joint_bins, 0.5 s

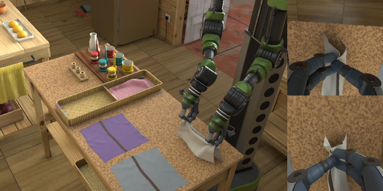R joints -58 16 71 -31 -59 -126, 404 204 116, 0 1 -100, -97 -24 0, 0, tips 0 -3 141, 12 6 144, -12 6 145. L joints 33 -19 108 16 -52 155, 361 379 114, 0 0 -100, 97 24 0, 0, tips 0 2 141, 12 -7 145, -12 -4 144. Torso joints 806. Base. Camera 1037 1248 1183, -28 -74 -61, -94 34 3

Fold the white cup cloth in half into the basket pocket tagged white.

130 124 158 130 94 129 0 128 128 128 128 128 128 128 128 128 120 133 147 134 103 121 0 128 128 128 128 128 128 128 128 128 128 128 128 128
